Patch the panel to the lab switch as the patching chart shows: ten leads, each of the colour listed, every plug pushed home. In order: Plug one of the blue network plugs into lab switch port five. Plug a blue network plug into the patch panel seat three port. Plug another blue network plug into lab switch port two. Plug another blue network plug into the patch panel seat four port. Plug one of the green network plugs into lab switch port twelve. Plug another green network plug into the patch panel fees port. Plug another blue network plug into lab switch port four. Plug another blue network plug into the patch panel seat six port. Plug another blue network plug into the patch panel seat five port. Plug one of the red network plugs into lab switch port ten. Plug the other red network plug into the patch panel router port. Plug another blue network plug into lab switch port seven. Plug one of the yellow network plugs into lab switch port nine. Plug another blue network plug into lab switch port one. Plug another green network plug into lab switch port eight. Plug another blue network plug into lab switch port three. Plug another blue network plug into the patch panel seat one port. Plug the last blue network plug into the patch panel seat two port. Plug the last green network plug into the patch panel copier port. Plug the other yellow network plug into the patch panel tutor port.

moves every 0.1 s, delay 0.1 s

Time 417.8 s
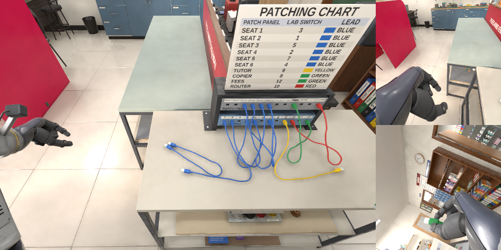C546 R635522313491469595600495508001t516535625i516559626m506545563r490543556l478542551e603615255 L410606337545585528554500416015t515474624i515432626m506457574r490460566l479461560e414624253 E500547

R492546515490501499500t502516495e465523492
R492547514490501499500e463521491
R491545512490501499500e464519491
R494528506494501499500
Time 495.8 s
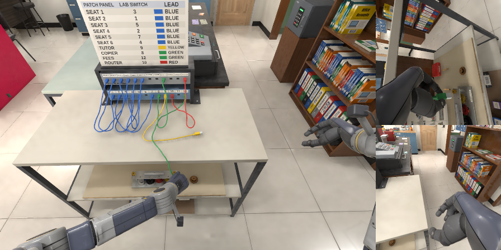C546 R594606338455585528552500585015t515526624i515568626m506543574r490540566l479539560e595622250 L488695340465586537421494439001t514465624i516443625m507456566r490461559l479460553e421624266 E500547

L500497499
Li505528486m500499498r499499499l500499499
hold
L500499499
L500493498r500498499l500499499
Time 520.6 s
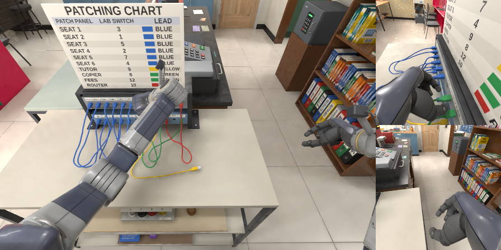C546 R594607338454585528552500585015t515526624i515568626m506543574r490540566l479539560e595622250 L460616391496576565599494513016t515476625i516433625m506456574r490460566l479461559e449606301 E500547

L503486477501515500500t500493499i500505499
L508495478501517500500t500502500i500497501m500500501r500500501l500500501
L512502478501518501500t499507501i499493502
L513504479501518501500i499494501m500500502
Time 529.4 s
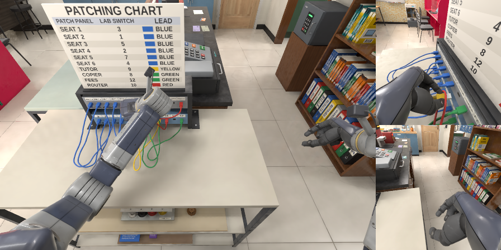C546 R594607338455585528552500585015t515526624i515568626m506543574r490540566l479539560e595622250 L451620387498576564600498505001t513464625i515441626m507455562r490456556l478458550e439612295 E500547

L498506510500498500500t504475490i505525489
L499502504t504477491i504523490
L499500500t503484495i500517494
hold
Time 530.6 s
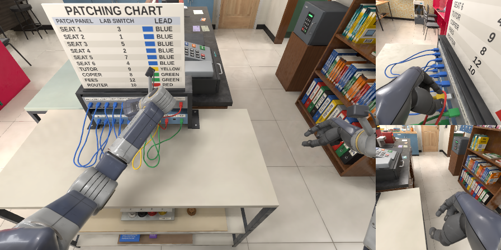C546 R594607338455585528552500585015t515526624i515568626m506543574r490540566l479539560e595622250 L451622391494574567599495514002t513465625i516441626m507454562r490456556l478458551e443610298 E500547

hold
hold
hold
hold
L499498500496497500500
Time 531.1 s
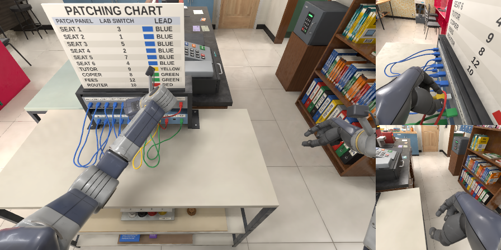C546 R594607338455585528552500585015t515526624i515568626m506543574r490540566l479539560e595622250 L451622392494574567599494515002t513465625i516441626m507454562r490456556l478458551e443609298 E500547

L500497501491494500500
L501497503493495500500t504481494i503518493
L500499503t504483495i503517494
hold
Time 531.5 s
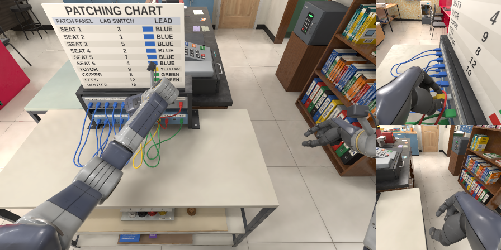C546 R594607338455585528552500585015t515526624i515568626m506543574r490540566l479539560e595622250 L451621393490579561598496521002t513465625i516441626m507454562r490456556l478458551e447604303 E500547

Lt504481494i503518493
L499499500t504478492i503521491
Lt503483494i502517494
hold
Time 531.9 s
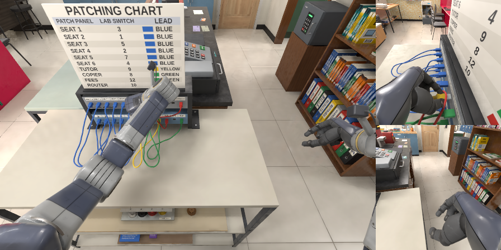C546 R594606338455585528552500585015t515526624i515568626m506543574r490540566l479539560e595622250 L451621393490579560598496521001t513464625i517442626m507454562r490456556l478458551e447604303 E500547

Lt504480493i502520492
Lt504483495i502517494
hold
hold
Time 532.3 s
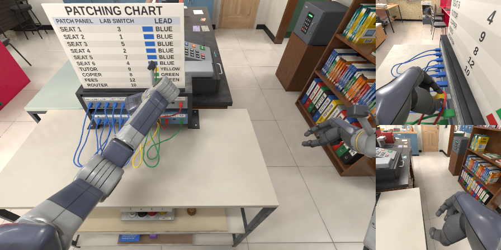C546 R594607338455585528552500585015t515526624i515568626m506543574r490540566l479539560e595622250 L451621393490579560598496521001t512464625i516441626m507454562r490456556l478458551e447603303 E500547

L498501499t505480493i503520492
L498501500t504483495i502518494
L498500502
L499500503t504480493i502520492
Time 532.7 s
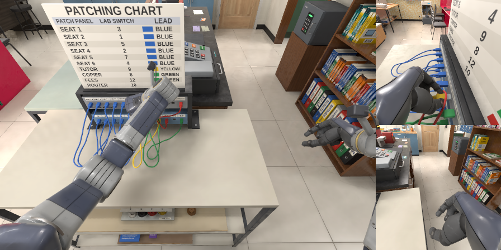C546 R594607338455585528552500585015t515526624i515568626m506543574r490540566l479539560e595622250 L451622393490579560598496521001t512464625i517441627m507454562r490456556l478458551e447604303 E500547

L499500503t505476491i504524490
Lt506473490i505526489
Lt507471488i505529487
Lt508468486i506531485
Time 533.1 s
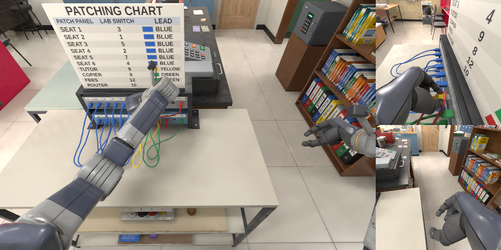C546 R594606338454585528552500585015t515526624i515568626m506543574r490540566l479539560e595622250 L451621394490579560598496521001t510464625i516442626m507454562r490456556l478458551e447603304 E500547

Lt508467485i506532484
hold
hold
hold
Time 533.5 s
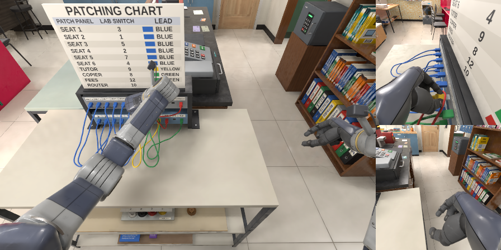C546 R594606338455585528552500585015t515526624i515568626m506543574r490540566l479539560e595622250 L451621394490579560598496522000t509463625i516442626m507454562r490456556l478458551e447603304 E500547

hold
hold
hold
hold
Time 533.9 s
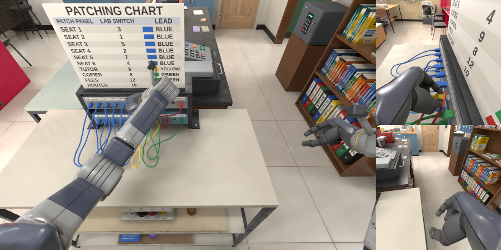C546 R594606338455585528552500585015t515526624i515568626m506543574r490540566l479539560e595622250 L451621394490579560598496522000t509463624i516442626m507454562r490456556l478458551e447603304 E500547

hold
hold
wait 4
L499499498500498497500
L499498496500495495500
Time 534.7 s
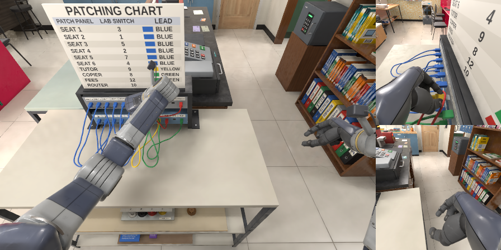C546 R594606338455585528552500585015t515526624i515568626m506543574r490540566l479539560e595622250 L451621394490579560597496522000t509463624i516442626m507454562r490456556l478458551e447603304 E500547

L499498496500496496500t509471488i505529486
L499498498t508480493i503522492
L499499499t508484495i502517494
L499499500
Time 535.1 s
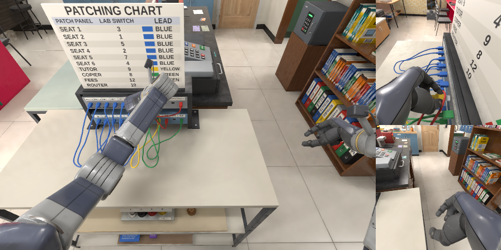C546 R594607338455585528552500585015t515526624i515568626m506543574r490540566l479539560e595622250 L451621393491580560596491526000t509463624i516441627m507454562r490456556l478458551e448602304 E500547

Lt507483495
Li503518493
hold
hold
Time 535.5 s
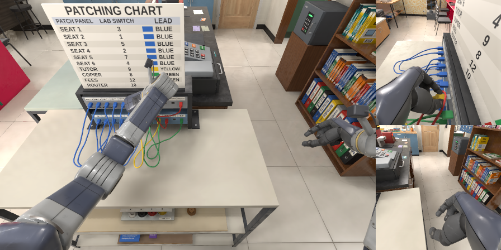C546 R594607338455585528552500585015t515526624i515568626m506543574r490540566l479539560e595622250 L451621393491580560596491526001t511464625i516442626m507454562r490456556l478458551e448602304 E500547

hold
hold
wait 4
L500500497
L500501496
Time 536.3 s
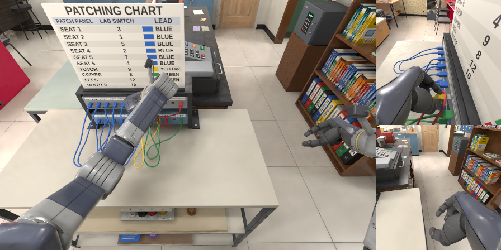C546 R594607338455585528552500585015t515526624i515568626m506543574r490540566l479539560e595622250 L451621393491580560596491526002t511465625i516442626m507454562r490456556l478458551e448602304 E500547

L500501497
L499500500
L500499503
L500499503
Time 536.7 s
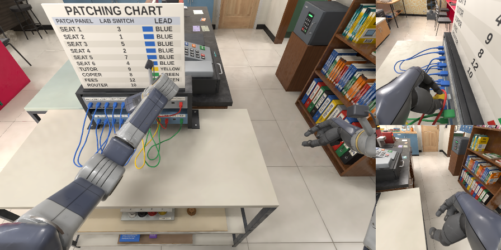C546 R594606338455585528552500585015t515526624i515568626m506543574r490540566l479539560e595622250 L451621393491580560596491526002t511465625i516442626m507454562r490456556l478458551e448603304 E500547

L500499502
Lt506479493i504521493
Lt506476491i504524491
Lt507474490i504527489
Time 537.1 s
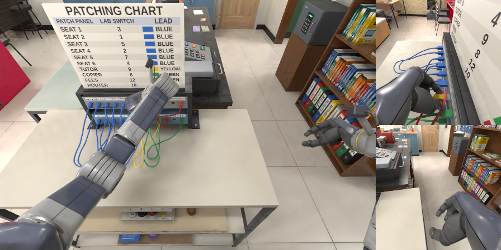C546 R594606338455585528552500585015t515526624i515568626m506543574r490540566l479539560e595622250 L451621394491580560596491526001t510464625i517441627m507454563r490456556l478458551e449602305 E500547

Lt507471488i502530486
Lt508469487i503532484
Lt509468485i506534483
hold
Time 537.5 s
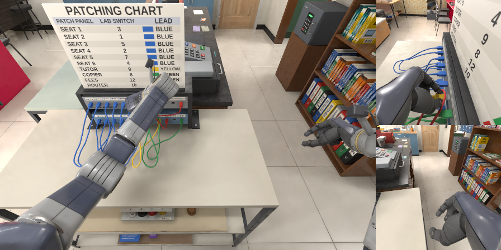C546 R594607338455585528552500585015t515526624i515568626m506543574r490540566l479539560e595622250 L451621394491580560596491527000t509462625i516441627m507454563r490456556l478458551e449602305 E500547

hold
hold
hold
L500498497500498499500
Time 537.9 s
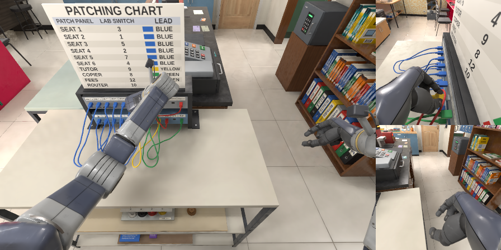C546 R594606338455585528552500585015t515526624i515568626m506543574r490540566l479539560e595622250 L451621394491580560596491527000t509462624i516441627m507454563r490456556l478458551e449602305 E500547

L500497495500496498500
Lt510471488i505530486
L498499499t509480493i503522491
Lt509484495i502518493
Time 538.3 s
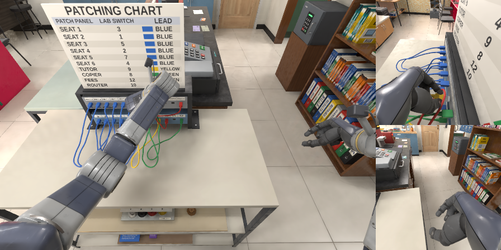C546 R594607338454585528552500585015t515526624i515568626m506543574r490540566l479539560e595622250 L451621393490580559595490530000t507462624i516442627m507454563r490456556l478458551e449601305 E500547

L498499500
L499499500
hold
hold
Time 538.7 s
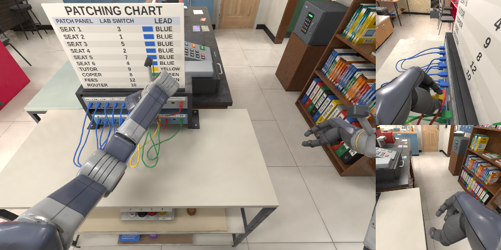C546 R594606338455585528552500585015t515526624i515568626m506543574r490540566l479539560e595622250 L451621393490580559595490530001t508464625i516442627m507454563r490456556l478458551e449601305 E500547

hold
hold
hold
hold
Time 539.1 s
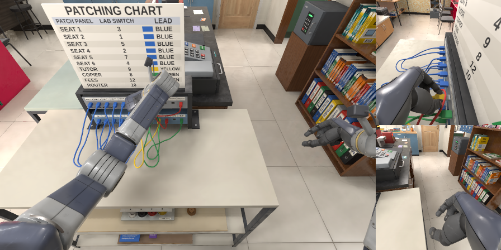C546 R594607338455585528552500585015t515526624i515568626m506543574r490540566l479539560e595622250 L451621393490580559595490530001t509464625i516442627m507454563r490456556l478458551e449601305 E500547

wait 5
L498502498500500499500
L497503497500500498500
L498502498500500498500
hold
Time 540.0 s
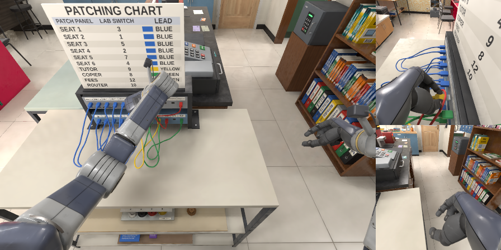C546 R594607338455585528552500585015t515526624i515568626m506543574r490540566l479539560e595622250 L451621393491580559595488530001t509464625i516442627m507454563r490456556l478458551e449602304 E500547

hold
hold
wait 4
L499499498500500499500
L498498497500500498500
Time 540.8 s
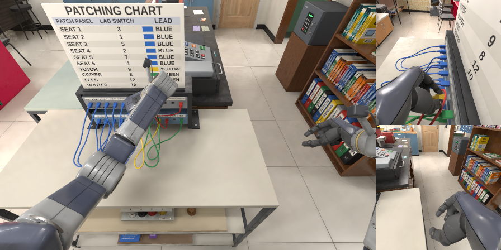C546 R594607338455585528552500585015t515526624i515568626m506543574r490540566l479539560e595622250 L451622393492580559595488530001t509464625i516442627m507454563r490456556l478458551e449602304 E500547

L498498498500500498500
hold
hold
hold
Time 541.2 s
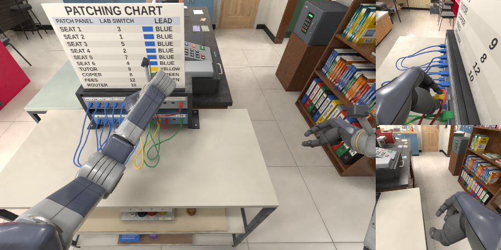C546 R594607338455585528552500585015t515526624i515568626m506543574r490540566l479539560e595622250 L451621393494580559594486530001t509464625i516442627m507454563r490456556l478458551e448602304 E500547

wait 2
L499499498
L499500497500500499500
L498501497500500495500
L497502498500500491500
L497502498500500489500
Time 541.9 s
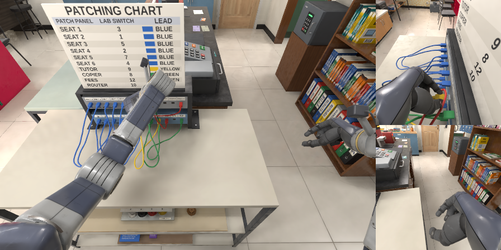C546 R594607338454585528552500585015t515526624i515568626m506543574r490540566l479539560e595622250 L451621392496581559594483530001t509464625i516442627m507454563r490456556l478458551e448602304 E500547

L497502499500500490500
L499501501500500494500
L499500502
hold
